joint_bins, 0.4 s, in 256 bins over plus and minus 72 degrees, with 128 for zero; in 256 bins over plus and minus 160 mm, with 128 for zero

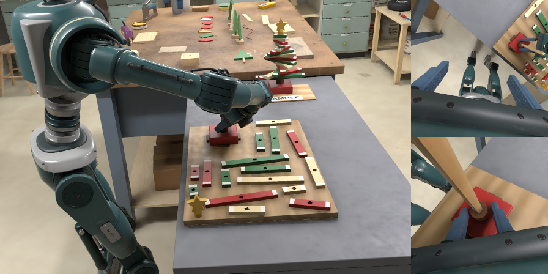R joints 73 45 -99 84 -50 59 -90, 444 -127 69, -23 67 -70, 95 32 -1, 43. L joints 113 30 -75 95 -66 113 -107, 401 112 430, 0 0 -100, 0 -100 0, 110. Torso joints 466. Base. Camera -139 -1273 708, 36 81 -47, 90 -44 -7

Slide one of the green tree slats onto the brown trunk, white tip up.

133 129 131 117 129 150 114 82 128 128 128 128 128 128 128 255 128 128 128 128
